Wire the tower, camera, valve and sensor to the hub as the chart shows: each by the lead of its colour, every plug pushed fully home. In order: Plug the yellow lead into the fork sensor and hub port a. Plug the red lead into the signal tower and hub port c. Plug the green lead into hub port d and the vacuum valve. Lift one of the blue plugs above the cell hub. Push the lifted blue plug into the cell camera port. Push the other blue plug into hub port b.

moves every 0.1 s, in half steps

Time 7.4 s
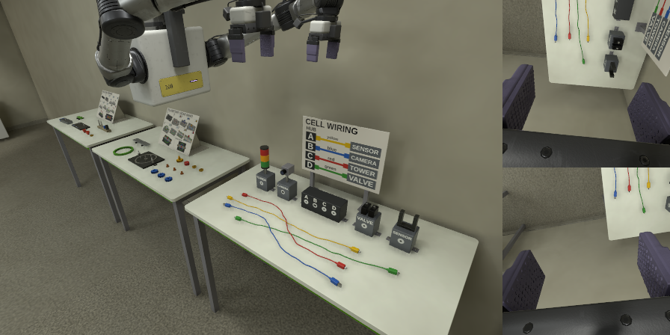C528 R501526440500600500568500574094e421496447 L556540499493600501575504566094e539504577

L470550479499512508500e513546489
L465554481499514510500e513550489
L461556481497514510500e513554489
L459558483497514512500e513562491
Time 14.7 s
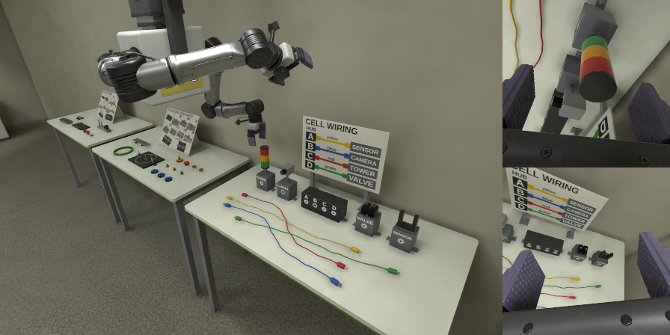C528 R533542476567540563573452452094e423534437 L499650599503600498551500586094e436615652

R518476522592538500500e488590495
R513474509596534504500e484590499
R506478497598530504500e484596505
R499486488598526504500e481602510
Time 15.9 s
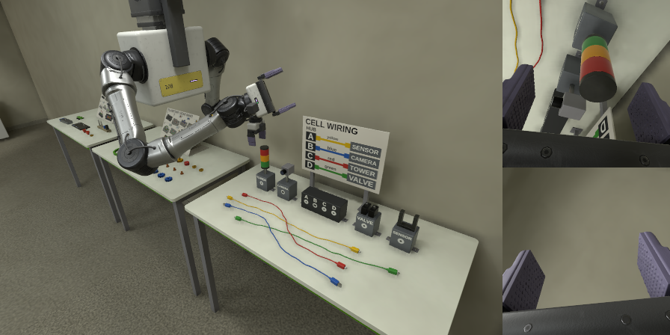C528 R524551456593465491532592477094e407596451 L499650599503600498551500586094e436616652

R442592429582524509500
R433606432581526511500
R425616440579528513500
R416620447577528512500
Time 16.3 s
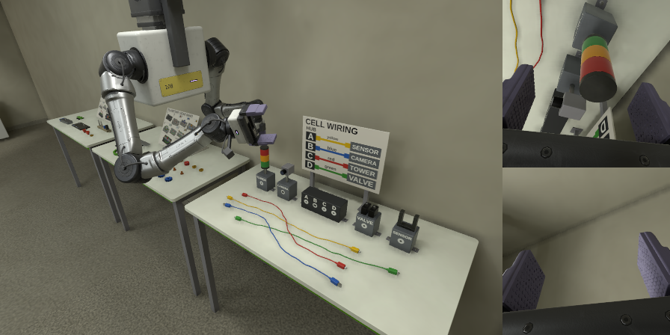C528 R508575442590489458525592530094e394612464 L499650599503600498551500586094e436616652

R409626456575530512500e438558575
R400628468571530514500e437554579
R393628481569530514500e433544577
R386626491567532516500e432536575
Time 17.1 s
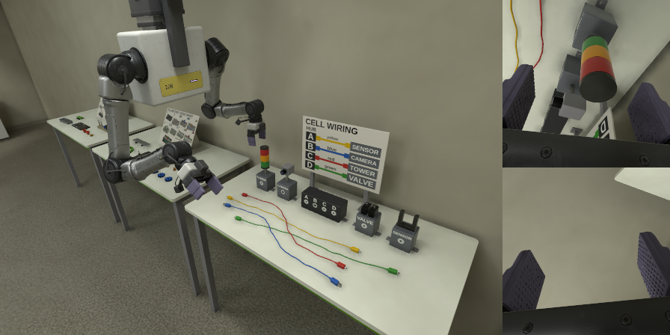C528 R458627439559559445541536584094e364628496 L499650599503600498551500586094e436616652

R377582536549530518500e436502565
R378572542547528518500e439498563
R382562546543528520500
R386552547539526519500
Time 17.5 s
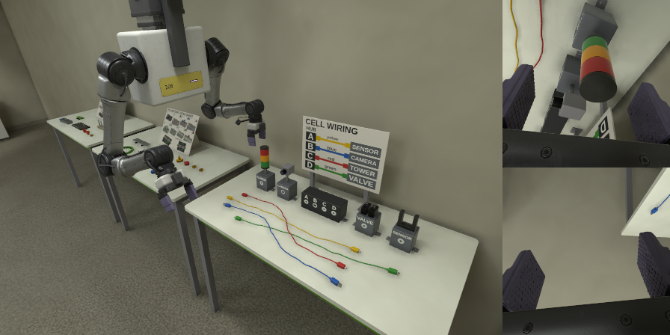C528 R432642449539583459556514582094e350628510 L499650599503600498551500586094e436616652

R390544549535524519500
R398534550533524517500
R406526548531522517500
R412520547527520516500
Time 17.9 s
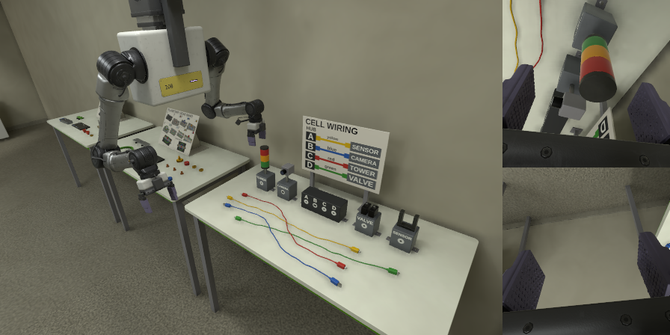C528 R409649460522594476569502572094e338624521 L499650599503600498551500586094e436616652

R420514544523518516500
R428508540521516516500
R435504537519514514500
R443502533515512511500
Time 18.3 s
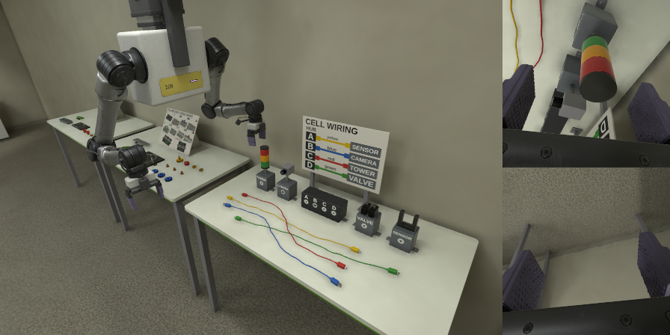C528 R394650469510599489577499564094e331620529 L499650599503600498551500586094e436616652

R451500530513510511500
R460500525511508509500
R468498519507508507500 L500500500
R477498514505506506500
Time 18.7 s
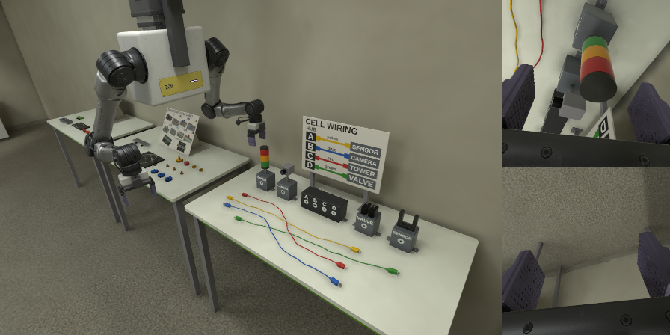C528 R385650474504600495581500558094e327616534 L498650599503600498551500586094e436616652

R485498509506504504500
R494500503
R498500502
hold
hold
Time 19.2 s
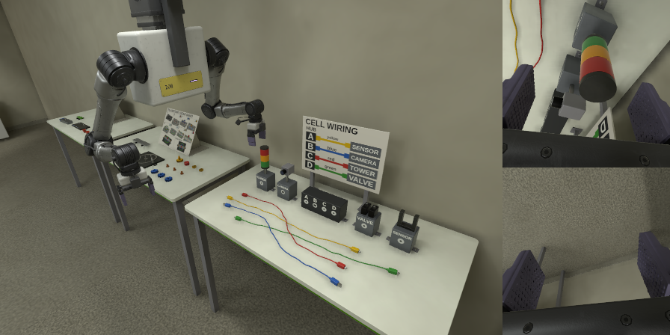C528 R384650475502600497582500557094e326616534 L499650599503600498551500586094e436616652

hold
B501500503
B504500508
B508500515
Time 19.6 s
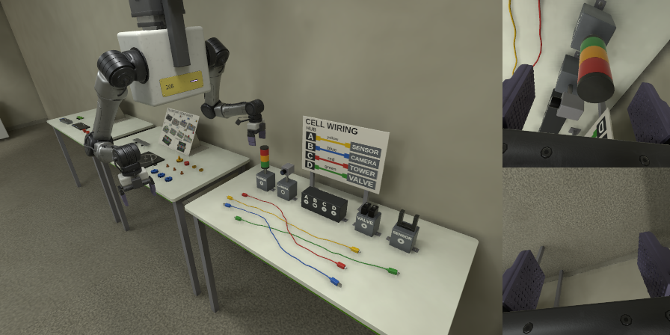C528 R386650474502600497581500559094e327616533 L499650600503600498550500587094e435616652

B512500522
B516500529
B519499535
B523498541
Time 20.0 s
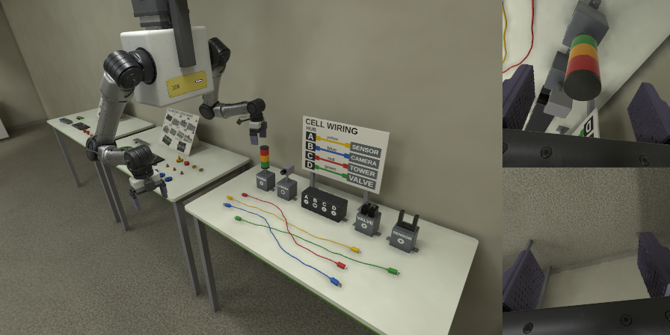C528 R401650467502600498575500566094e335616522 L501650603503600498542500591094e433616650

B527498546
B531497552
B534494558
B538492563
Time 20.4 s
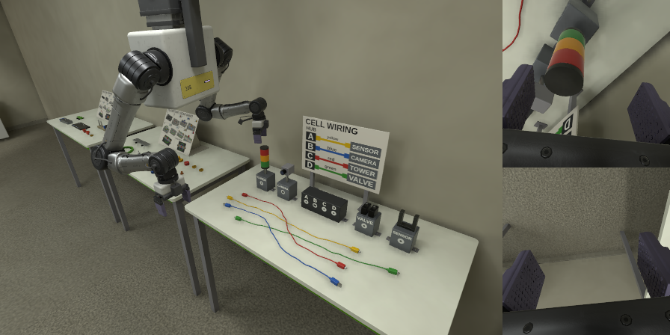C528 R427650457503600498563500578094e353616501 L503650607503600499526500597094e429616643

B542490566
B544486570
B547483574
B549479577
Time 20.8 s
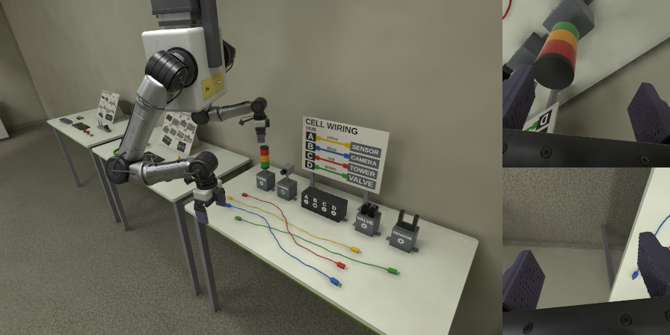C528 R464650445503600499544500590094e381616473 L505650609503600499504500600094e425616628

B549475579
B550471581
B549467582
B548464583
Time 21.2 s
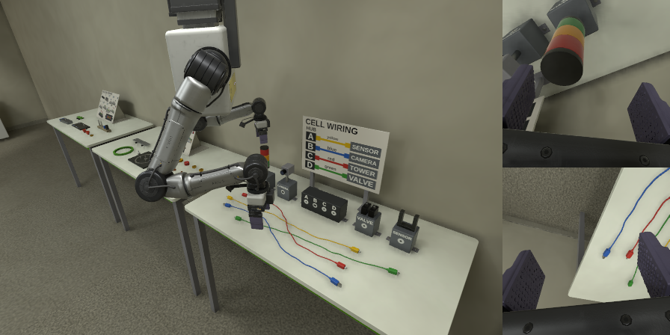C528 R505650436503600499520500598094e418616444 L504650605504600500479501598094e422616605

B546461583
B542458583
B538457581
B535456580
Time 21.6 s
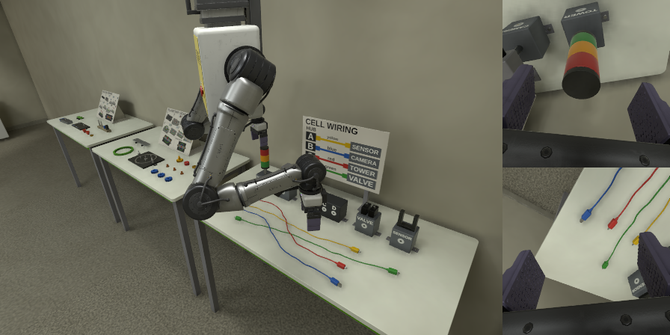C528 R544650433503600500495500600094e459616419 L501650596503600501455500589094e422616575

B531455578
B527455575
B522457572
B518459568
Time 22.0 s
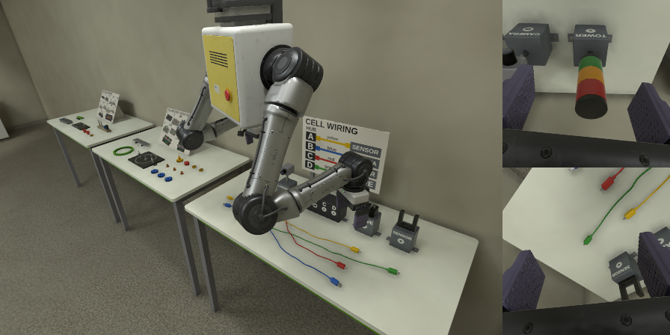C528 R575650435503600501473500596094e496616401 L496650583503600502436501577094e424616545

B515461565
B512464560
B509468555
B506472549
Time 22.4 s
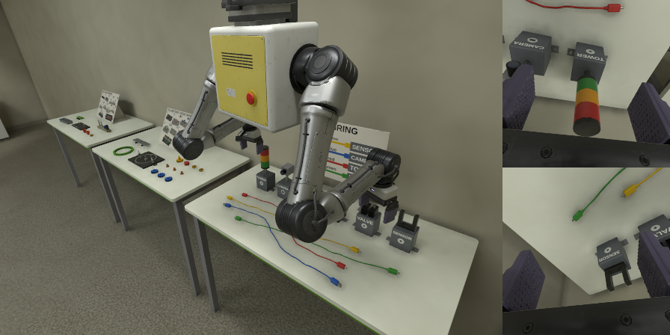C528 R595650439503600502456500590094e525616392 L491650571503600502423500564094e428616520

B504475544
B503479538
B502483531
B501487525
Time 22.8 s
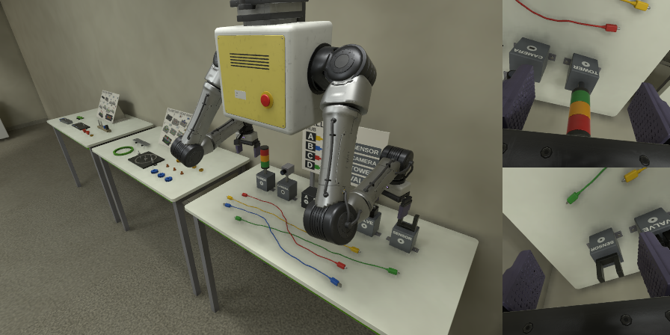C528 R605650443503600502446500584094e543616388 L487650563502600503417500555094e430616504

B501490518
B501494511
B500497505
hold
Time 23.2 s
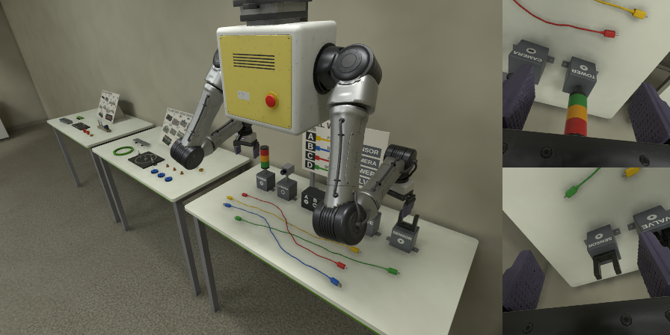C528 R608650444503600502444500583094e548616387 L486650560502600503415500553094e431616498

hold
hold
hold
hold
E494500
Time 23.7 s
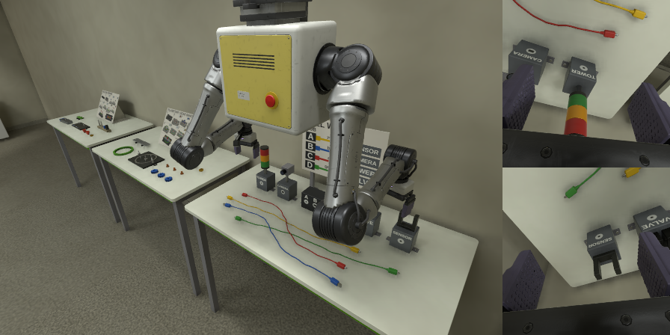C528 R608650444503600502444500583094e548616387 L486650560502600503415500553094e431616498

E472501
E440501
E408502
E384502
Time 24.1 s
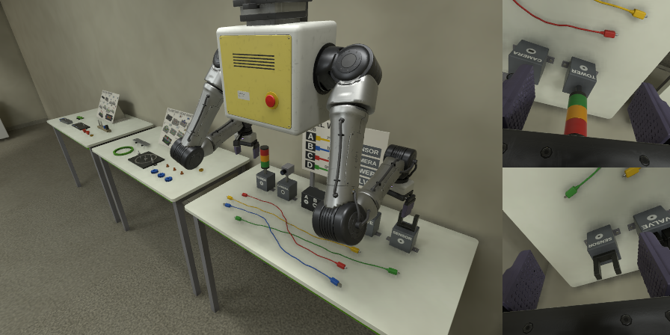C528 R608650444503600502444500583094e548616387 L486650560502600503415500553094e431616498

E376503
E383502
E407502
E441501
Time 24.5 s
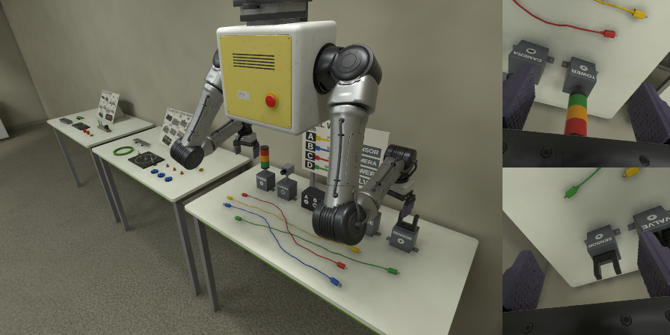C528 R608650444503600502444500583094e548616387 L486650560502600503415500553094e431616498

hold
hold
hold
hold
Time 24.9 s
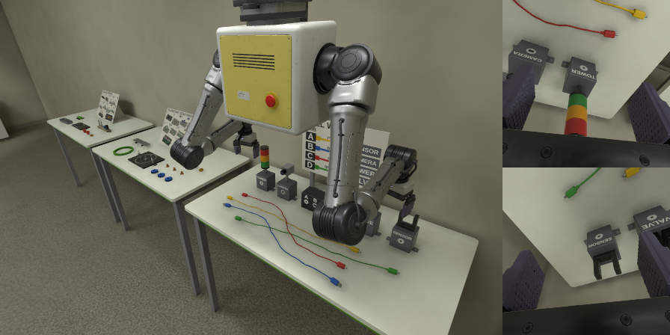C528 R608650444503600502444500583094e548616387 L486650560502600503415500553094e431616498

hold
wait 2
Re521490478
Re544478456
Re554472449
